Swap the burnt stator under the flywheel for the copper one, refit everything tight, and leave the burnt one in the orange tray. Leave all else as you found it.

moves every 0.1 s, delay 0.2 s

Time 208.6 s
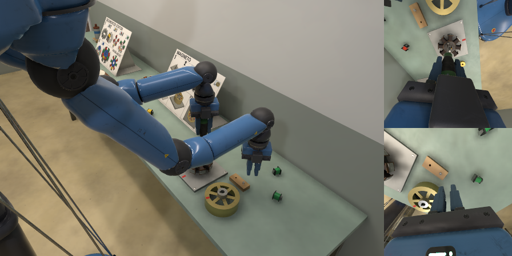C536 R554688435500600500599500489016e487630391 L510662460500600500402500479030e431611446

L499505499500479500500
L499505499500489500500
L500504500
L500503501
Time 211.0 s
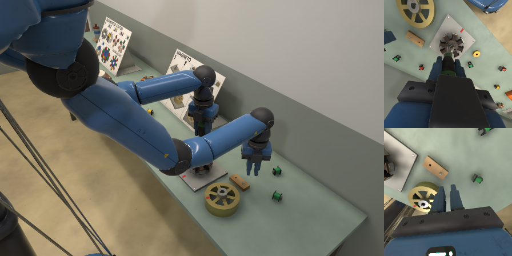C536 R554688435500600500599500489016e487630391 L510665460500600500404500528030e431612445

L500502500500446500500
L500502500500446500500
L500502500500445500500
L500503501500445500500
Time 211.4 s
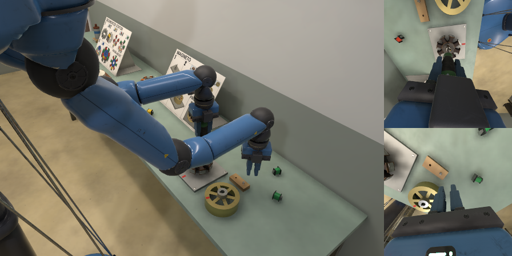C536 R554688435500600500599500489016e487630391 L510665460500600500409500458030e431612445

L500503501500446500500
L500502501500446500500
L500502500500446500500
L500502500500446500500
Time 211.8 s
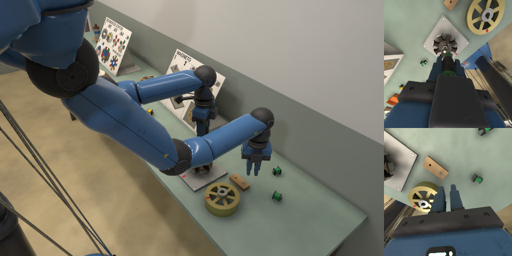C536 R554688435500600500599500489016e487630391 L510665460500600500470500405030e431612445

L500502501500446500500
L500502501500446500500
L500502501500445500500
L499502501500446500500
